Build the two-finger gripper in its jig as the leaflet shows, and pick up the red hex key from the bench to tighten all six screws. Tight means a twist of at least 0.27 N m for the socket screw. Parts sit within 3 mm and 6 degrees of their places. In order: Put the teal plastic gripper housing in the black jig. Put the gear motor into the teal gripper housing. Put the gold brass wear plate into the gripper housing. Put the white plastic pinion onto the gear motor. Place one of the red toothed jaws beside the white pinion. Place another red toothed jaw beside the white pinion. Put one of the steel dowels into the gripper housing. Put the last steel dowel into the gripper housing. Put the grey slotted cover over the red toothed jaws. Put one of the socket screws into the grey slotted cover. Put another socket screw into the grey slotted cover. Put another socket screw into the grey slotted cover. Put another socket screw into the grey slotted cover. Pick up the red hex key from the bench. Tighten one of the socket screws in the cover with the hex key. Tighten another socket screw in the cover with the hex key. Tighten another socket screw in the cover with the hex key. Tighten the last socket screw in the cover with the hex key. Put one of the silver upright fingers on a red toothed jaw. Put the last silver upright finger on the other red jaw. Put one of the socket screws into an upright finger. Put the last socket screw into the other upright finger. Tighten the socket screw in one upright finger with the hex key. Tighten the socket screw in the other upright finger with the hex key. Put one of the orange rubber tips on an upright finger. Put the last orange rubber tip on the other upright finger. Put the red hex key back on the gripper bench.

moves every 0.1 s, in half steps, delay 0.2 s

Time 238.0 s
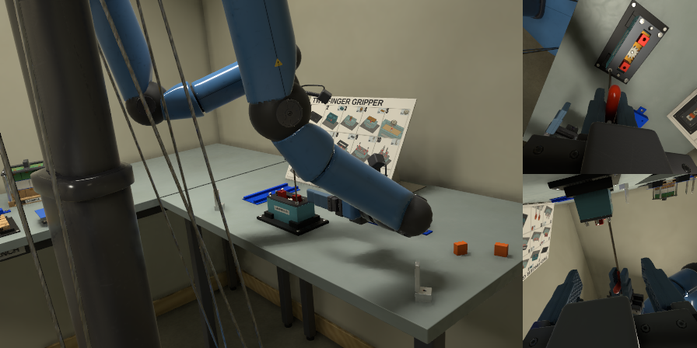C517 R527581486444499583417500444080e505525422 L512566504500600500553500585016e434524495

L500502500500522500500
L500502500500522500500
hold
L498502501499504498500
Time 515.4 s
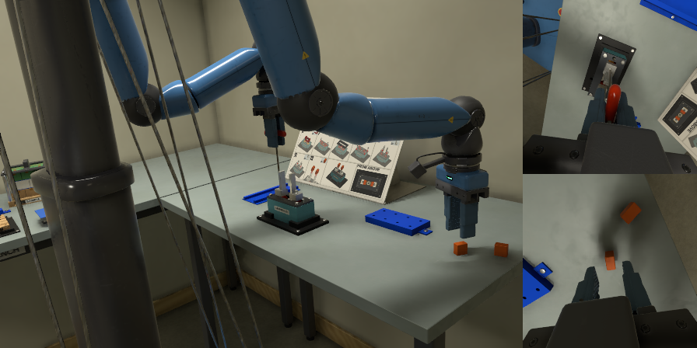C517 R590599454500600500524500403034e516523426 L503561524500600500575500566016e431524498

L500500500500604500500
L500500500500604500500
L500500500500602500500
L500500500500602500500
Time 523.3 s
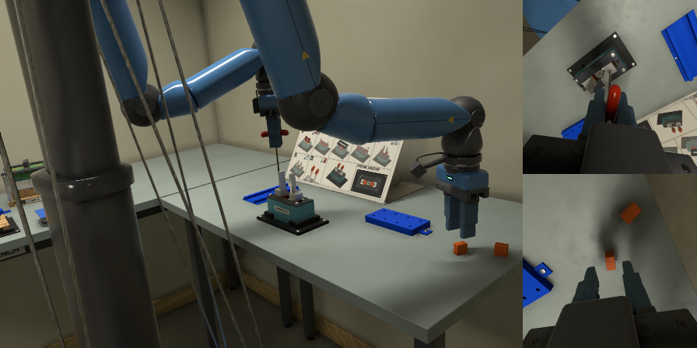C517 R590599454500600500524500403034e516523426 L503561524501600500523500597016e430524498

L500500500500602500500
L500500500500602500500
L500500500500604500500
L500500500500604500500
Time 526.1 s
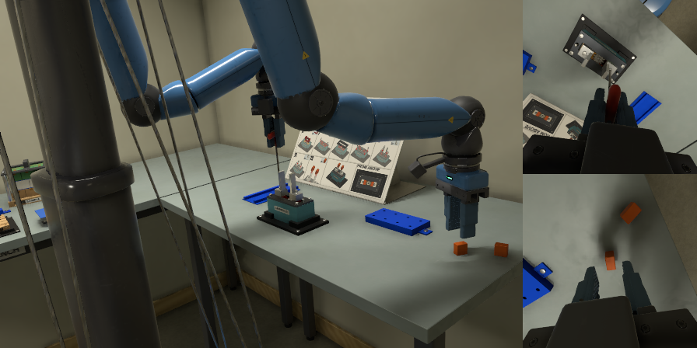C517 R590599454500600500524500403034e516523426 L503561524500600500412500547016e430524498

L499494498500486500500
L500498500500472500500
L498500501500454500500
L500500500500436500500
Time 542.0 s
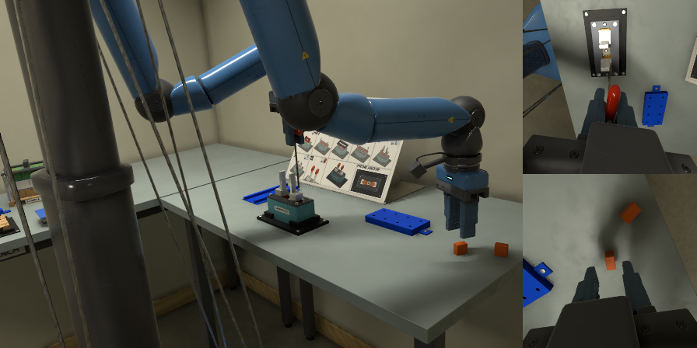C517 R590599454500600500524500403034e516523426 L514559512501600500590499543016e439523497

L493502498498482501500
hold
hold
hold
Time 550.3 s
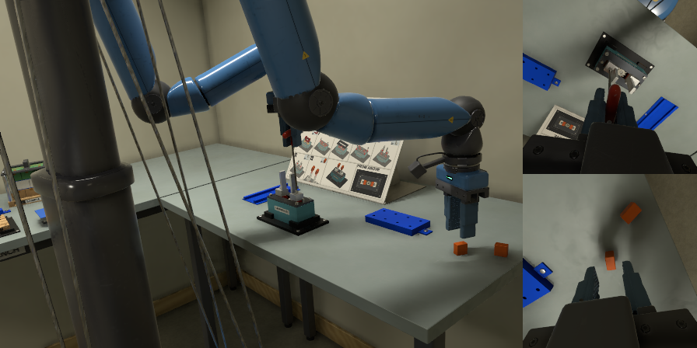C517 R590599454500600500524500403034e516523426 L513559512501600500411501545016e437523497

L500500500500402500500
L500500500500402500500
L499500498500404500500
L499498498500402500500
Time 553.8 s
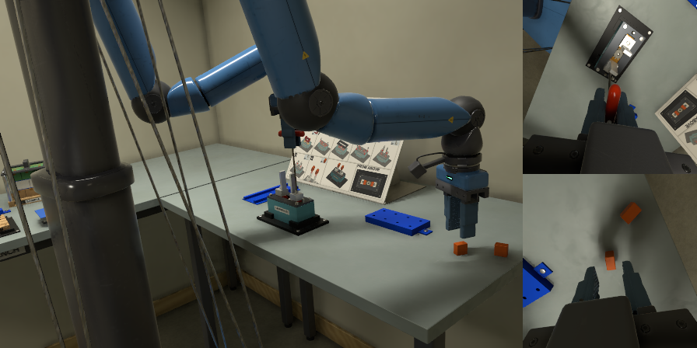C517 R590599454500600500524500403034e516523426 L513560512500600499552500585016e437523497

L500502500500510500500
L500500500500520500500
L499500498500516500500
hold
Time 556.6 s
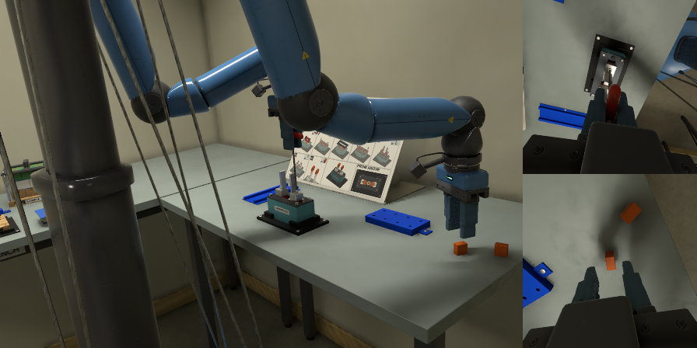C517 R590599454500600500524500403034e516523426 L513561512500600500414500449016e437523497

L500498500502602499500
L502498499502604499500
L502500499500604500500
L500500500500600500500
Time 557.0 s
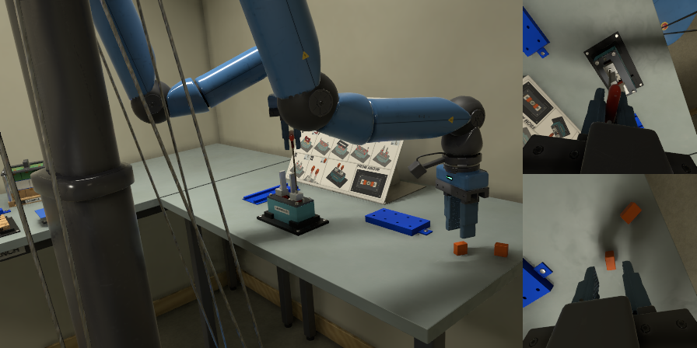C517 R590599454500600500524500403034e516523426 L513561512500600500401500516016e437523497

L500500500500590500500
L500500500500578500500
L499500498499558498500
L497498500499538498500
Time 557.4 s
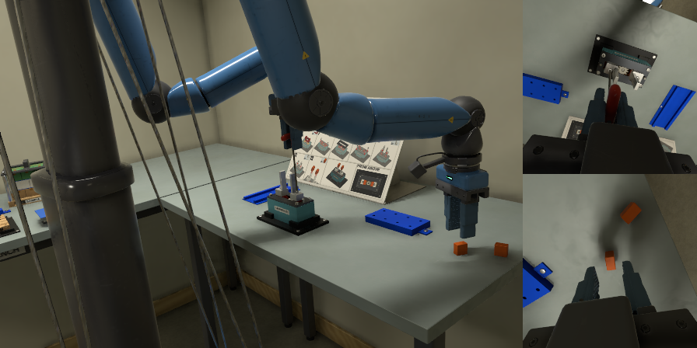C517 R590599454500600500524500403034e516523426 L513561512500600500442500582016e437523497

L500496500500520500500
L500494500
L500492500
L500492500500498500500
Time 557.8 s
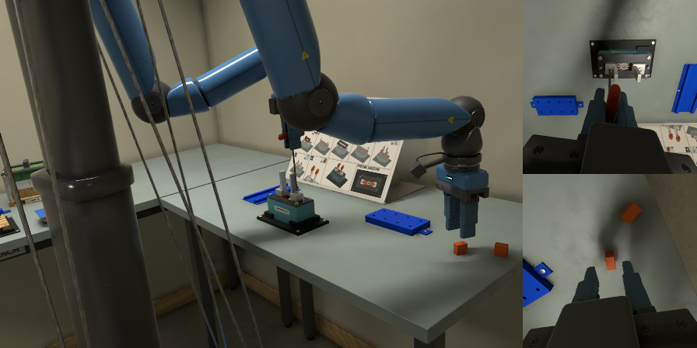C517 R590599454500600500524500403034e516523426 L513561512500600499458501591016e437523497

L499494498500486500500
L497498500500472500500
L498500501500454500500
L500500500500436500500
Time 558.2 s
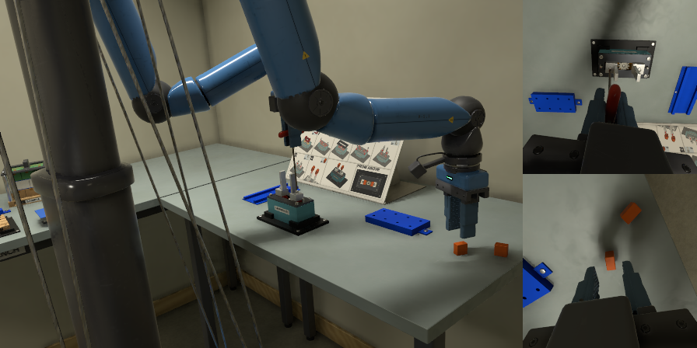C517 R590599454500600500524500403034e516523426 L513559512500600500448501586016e437523497

L500500500500418500500
L500500500500408500500
L500500500500404500500
L500498500498402501500
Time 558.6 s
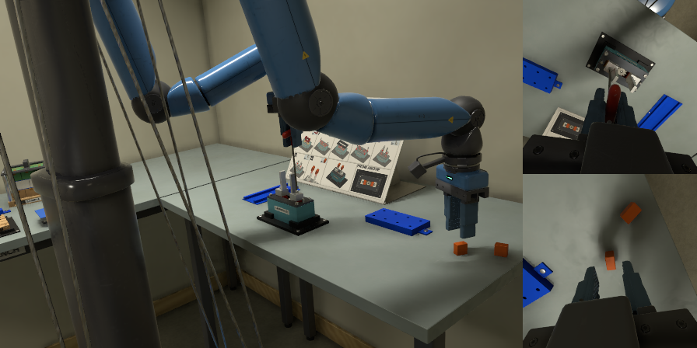C517 R590599454500600500524500403034e516523426 L513559512501600500409501542016e437523497

L500498500498402501500
L500500500500404500500
L499500498500404500500
L499498498500402500500
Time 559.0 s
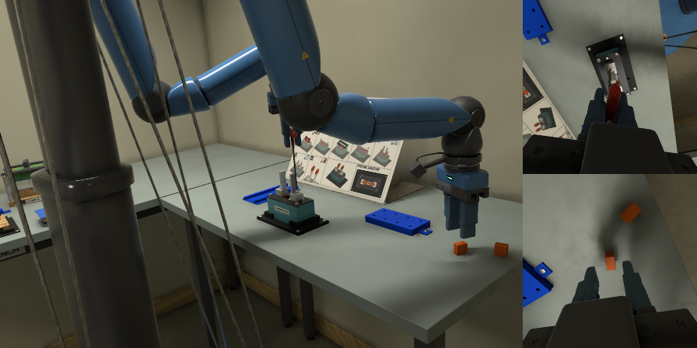C517 R590599454500600500524500403034e516523426 L513559512501600500405500469016e437523497

L500498500500402500500
L500500500498402501500
L500500500498402501500
L500500500500402500500
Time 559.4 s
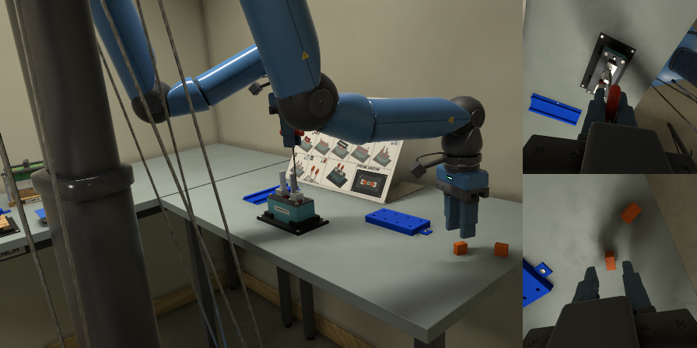C517 R590599454500600500524500403034e516523426 L513559512501600500444500417016e437523497

L500500500500402500500
L499498498500404500500
L500498500500404500500
L500500500500402500500
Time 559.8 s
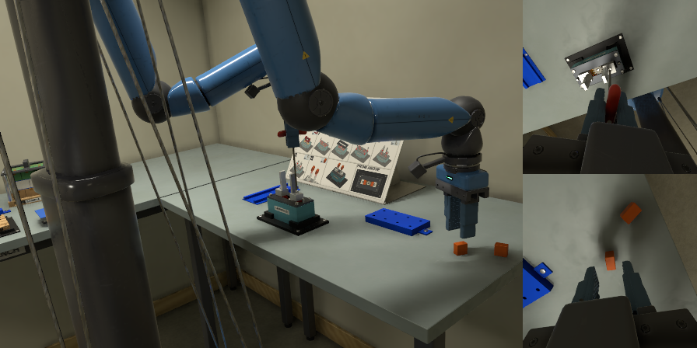C517 R590599454500600500524500403034e516523426 L513559512500600500516500401016e437523497

L500500500500402500500
L500500500500402500500
L498498501497402500500
L497498500499402498500
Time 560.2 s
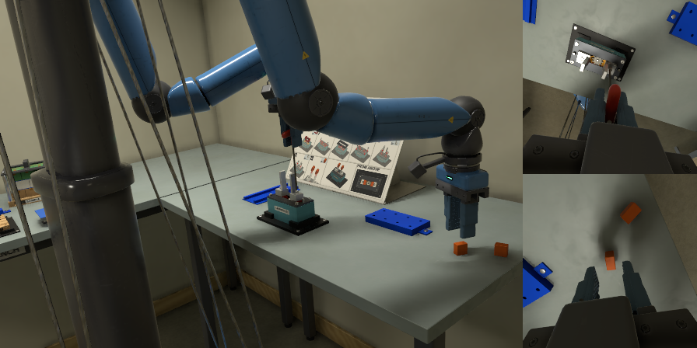C517 R590599454500600500524500403034e516523426 L513559512500600500579500439016e437523497

L499500498500402500500
L500500500500402500500
L500498500500404500500
L500498500500406500500
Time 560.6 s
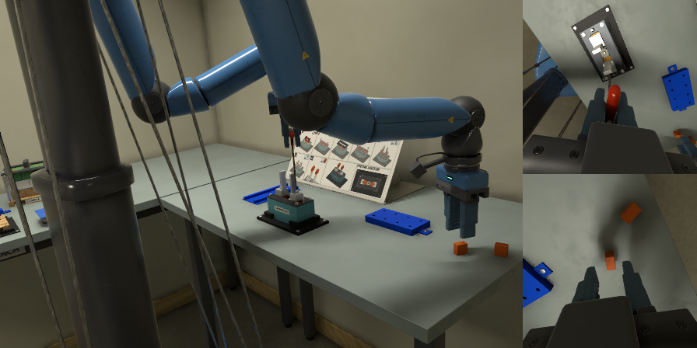C517 R590599454500600500524500403034e516523426 L512559512500600500598500519016e437523497

L500500500500414500500
L500500500500426500500
L500500500500446500500
L500498500500464500500
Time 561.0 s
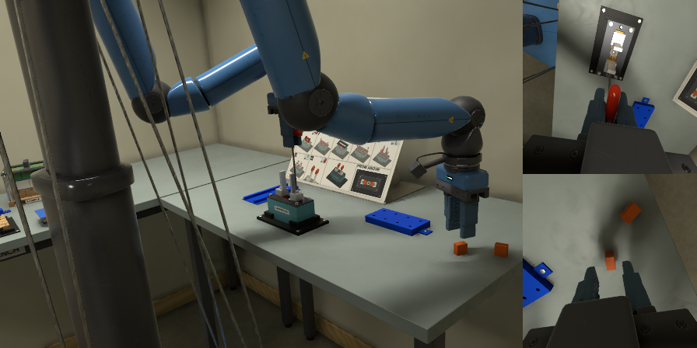C517 R590599454500600500524500403034e516523426 L513559512500600500571500571016e437523497

L499500498500480500500
L499502498
L500502500
hold
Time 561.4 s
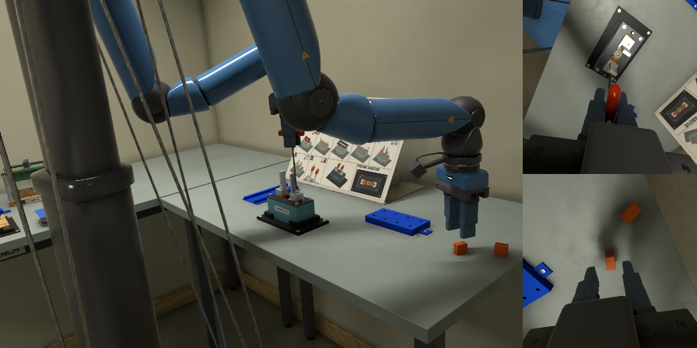C517 R590599454500600500524500403034e516523426 L512560512500600500552500585016e437523497

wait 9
L499500498
hold
hold
hold
L502500499
L502502499
L500502500
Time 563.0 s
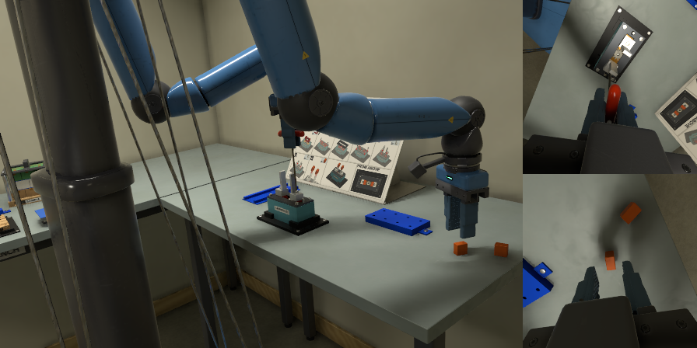C517 R590599454500600500524500403034e516523426 L512560512500600500552500585016e437523497

L500502500
L500504500
L500504500
L500502500500510500500
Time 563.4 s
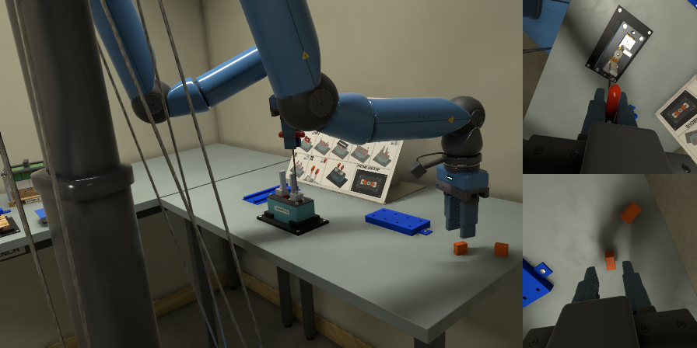C517 R590599454500600500524500403034e516523426 L513561511500600500552500585016e437523497

L500500500500520500500
L500500500500516500500
hold
hold
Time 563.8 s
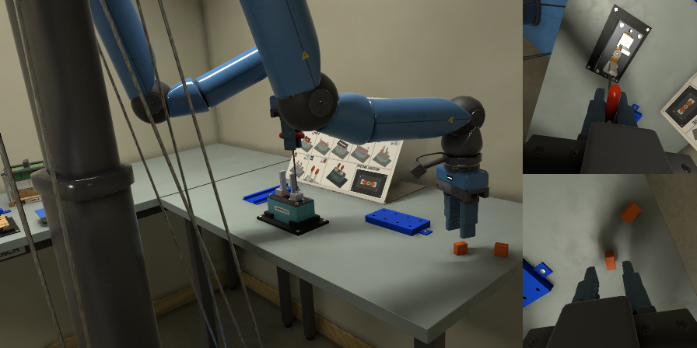C517 R590599454500600500524500403034e516523426 L513561511500600500560500580016e437523497

L500500500500514500500
L500500500500532500500
L500500500500550500500
L500500500500568500500
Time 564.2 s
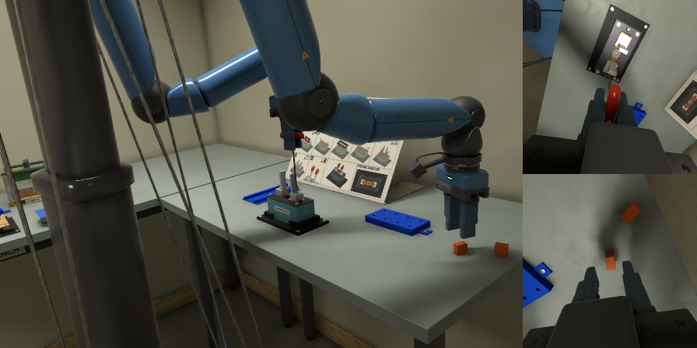C517 R590599454500600500524500403034e516523426 L513561511500600500567500574016e437523497

L500500500500586500500
L500500500500596500500
L500500500500602500500
L500500500500604500500
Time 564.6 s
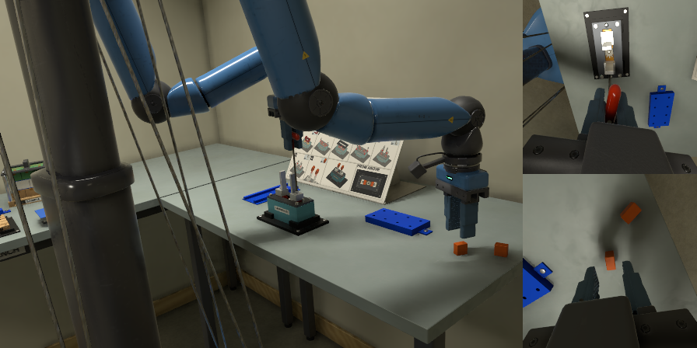C517 R590599454500600500524500403034e516523426 L513561512500600500596500527016e437523497

L498500501500602500500
L498500501500602500500
L499500498500604500500
L499500498500604500500
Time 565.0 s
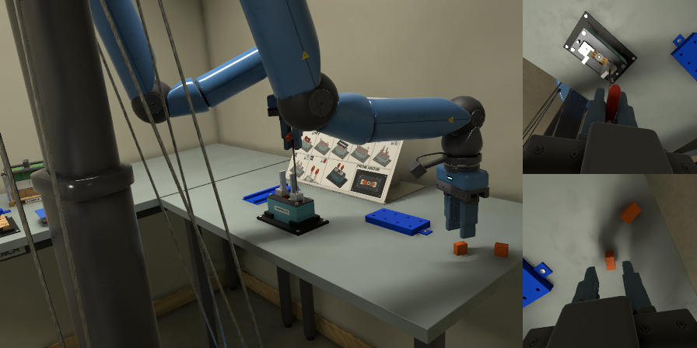C517 R590599454500600500524500403034e516523426 L513561512500600500581500442016e437523497

L500500500500602500500
L500500500500602500500
L500500500500604500500
L500500500500604500500
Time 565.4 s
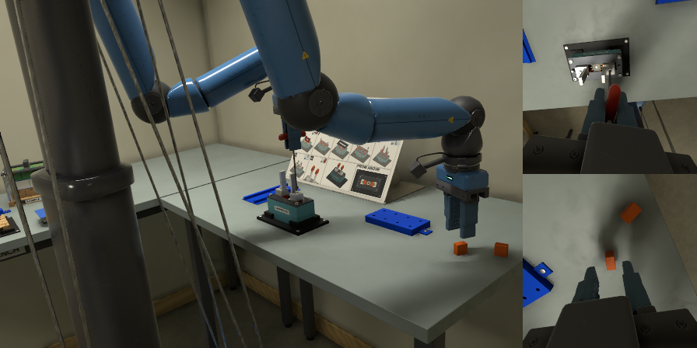C517 R590599454500600500524500403034e516523426 L513561512500600500525500403016e437523497

L500500500500602500500
L500500500500602500500
L500500500502604499500
L500500500502604499500
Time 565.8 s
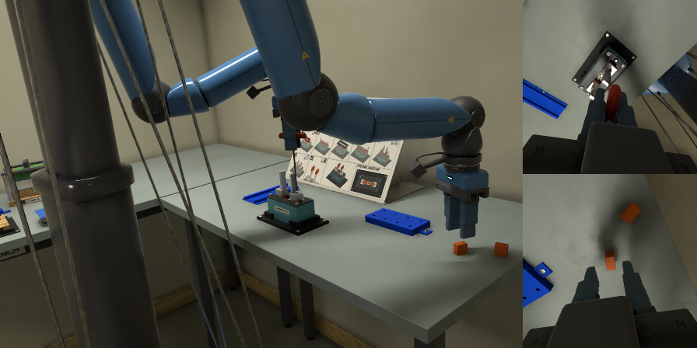C517 R590599454500600500524500403034e516523426 L513561512500600500440500420016e437523497

L500500500500602500500
L500498500500602500500
L500498500499604498500
L500498500499604498500
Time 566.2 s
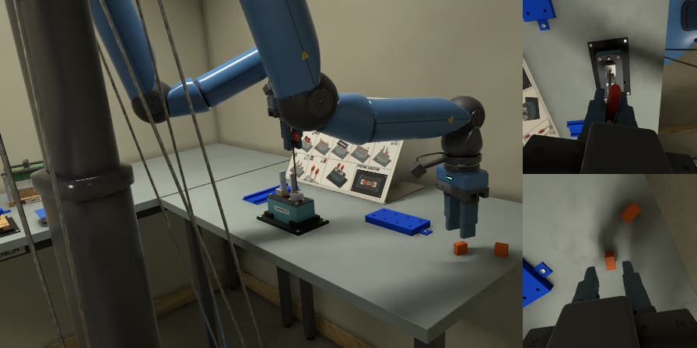C517 R590599454500600500524500403034e516523426 L513561512500600500401500486016e437523497

L500500500502602499500
L500500500502600499500
L500500500502590499500
L500500500500576500500
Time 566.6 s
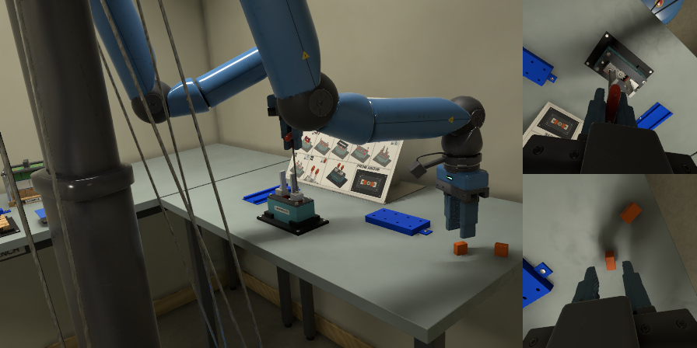C517 R590599454500600500524500403034e516523426 L513561512500600500420500561016e437523497

L500498500500558500500
L500498500500540500500
L500496500500520500500
L499494498500506500500
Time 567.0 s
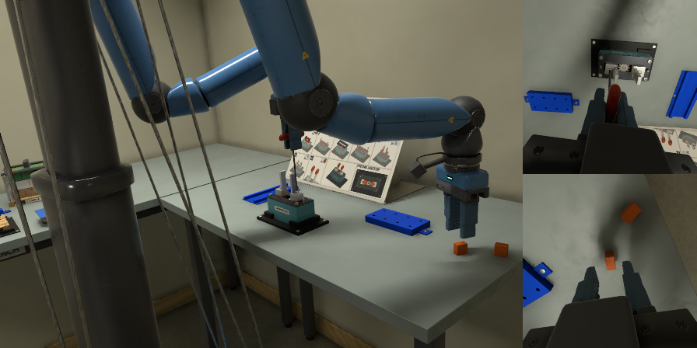C517 R590599454500600500524500403034e516523426 L513561512500600500456500590016e437523497

L499492498
L500492500500498500500
L500494500500486500500
L500498500500472500500
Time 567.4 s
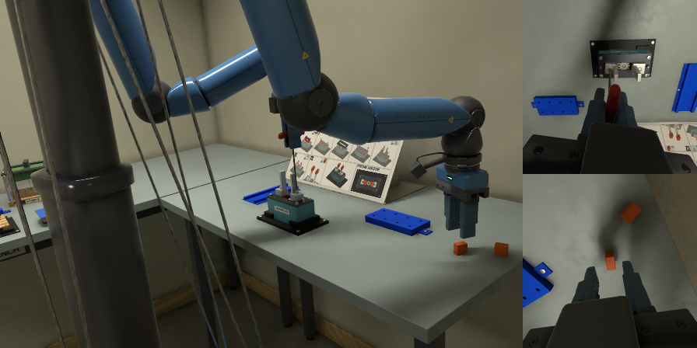C517 R590599454500600500524500403034e516523426 L513560511500600500458500591016e437523497

L499500498500452500500
L499500498500436500500
L498500501500420500500
L500498500500408500500
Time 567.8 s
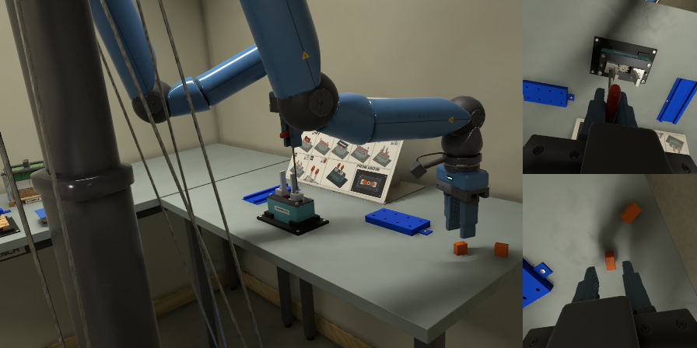C517 R590599454500600500524500403034e516523426 L513559511500600500434501575016e437523497

L500498500500404500500
L500500500500402500500
L500500500498402501500
L500500500498402501500
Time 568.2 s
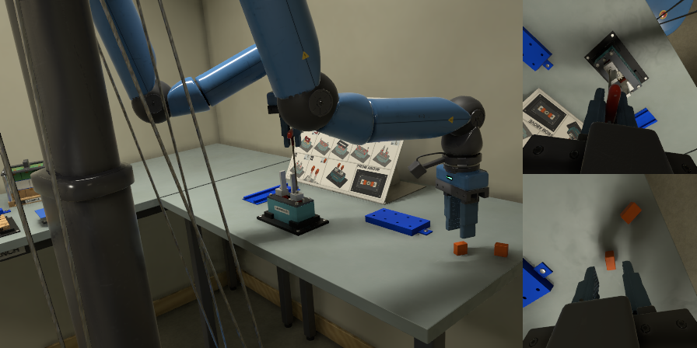C517 R590599454500600500524500403034e516523426 L513559512501600500400501506016e437523497

L500498500500402500500
L500498500500404500500
L499500498500404500500
L499500498500402500500
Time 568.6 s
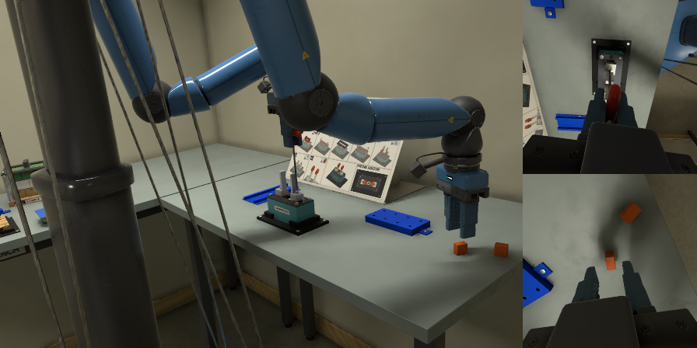C517 R590599454500600500524500403034e516523426 L513559512500600500418500443016e437523497

L500500500500402500500
L500500500498402501500
L500498500498402501500
L500498500500402500500
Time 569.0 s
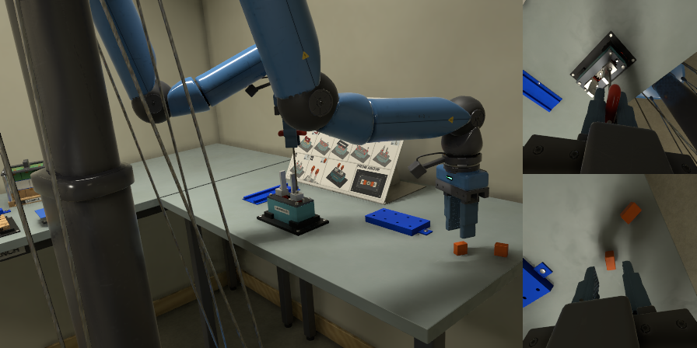C517 R590599454500600500524500403034e516523426 L513560512500600500488500401016e437523497

L500500500500404500500
L500500500500404500500
L500500500500402500500
L500500500500402500500
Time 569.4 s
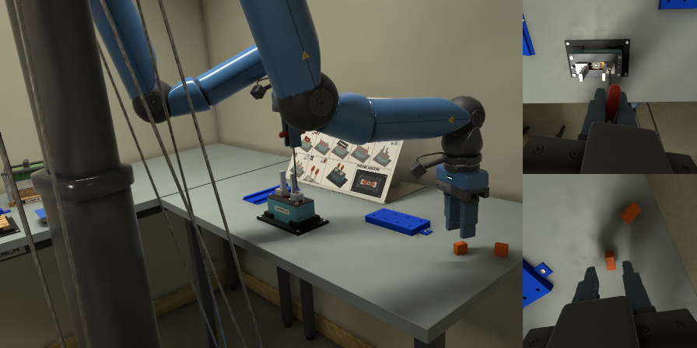C517 R590599454500600500524500403034e516523426 L513559512500600500558500419016e437523497

L497500500500402500500
L497498500500402500500
L500498500500402500500
L500500500499404498500
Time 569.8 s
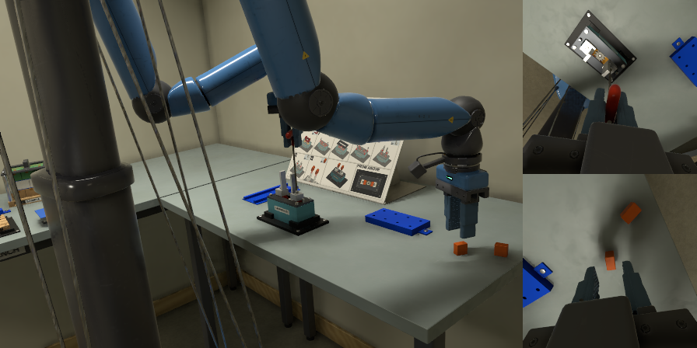C517 R590599454500600500524500403034e516523426 L513560512500600500596500472016e437523497

L500500500499404498500
L500500500500404500500
L500498500500414500500
L500498500500426500500
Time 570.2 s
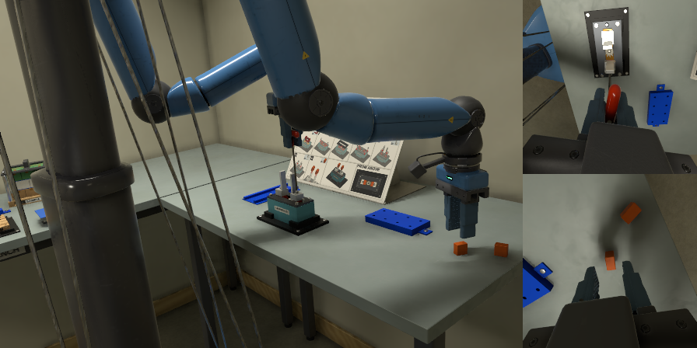C517 R590599454500600500524500403034e516523426 L513560512501600499589500545016e437523497

L500498500500444500500
L500500500500464500500
L499502498500482500500
hold
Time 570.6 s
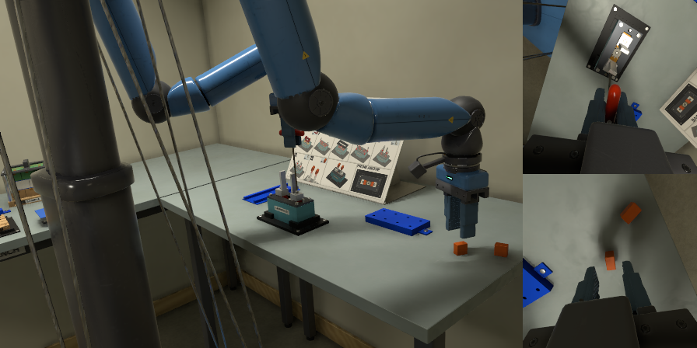C517 R590599454500600500524500403034e516523426 L513559512501600500557500582016e437523497

L500500500
L500500500500500500500
hold
L500500500
hold
L500500500
hold
L500502500
L500504500
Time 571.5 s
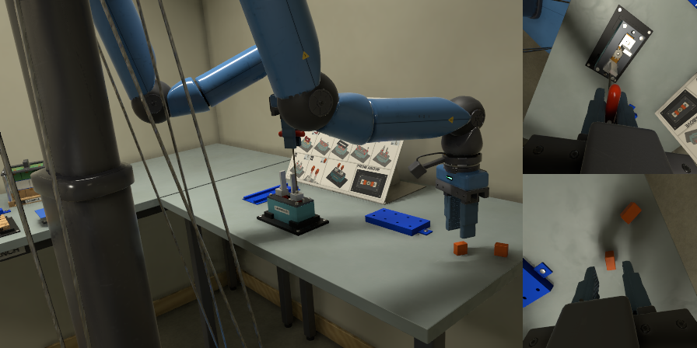C517 R590599454500600500524500403034e516523426 L513560511501600500552500585016e437523497

L499504498
L500504500500502500500
L500502500500512500500
L500500500500520500500
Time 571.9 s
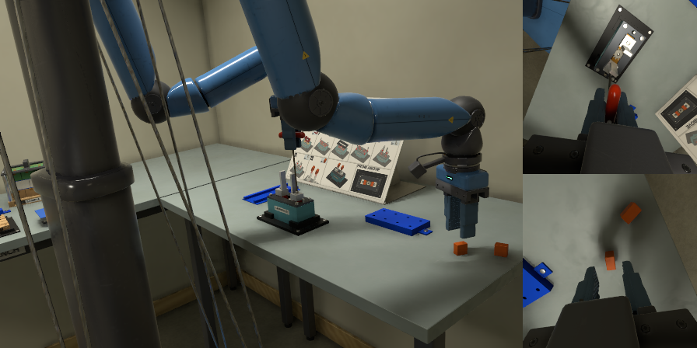C517 R590599454500600500524500403034e516523426 L513561511500600500552500585016e437523497

L500500500500514500500
hold
hold
L500500500500514500500
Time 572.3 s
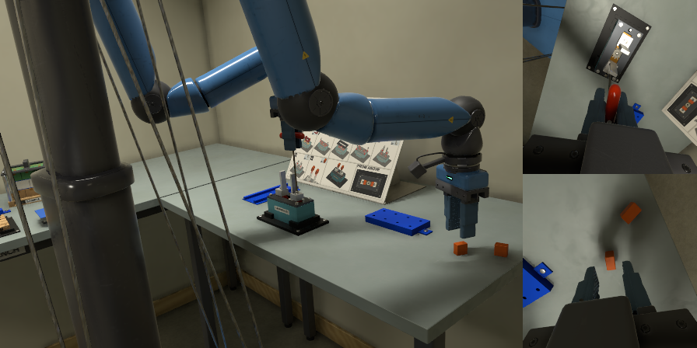C517 R590599454500600500524500403034e516523426 L513561511500600500561500579016e437523497

L500500500500532500500
L500500500500552500500
L500500500500568500500
L499500498500584500500
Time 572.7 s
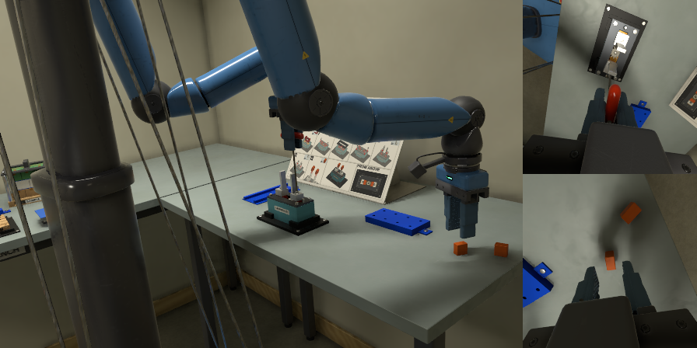C517 R590599454500600500524500403034e516523426 L513561511500600500578500563016e437523497

L499500498500596500500
L500500500500602500500
L500500500500604500500
L500500500500604500500
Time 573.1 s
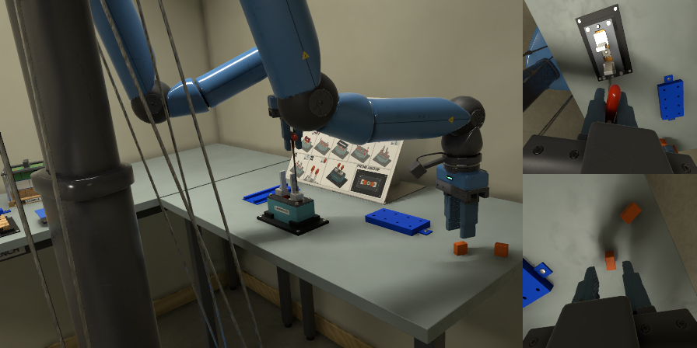C517 R590599454500600500524500403034e516523426 L513561511500600500600500497016e437523497

L500500500500602500500
L500500500500602500500
L498500501500604500500
L500500500500604500500
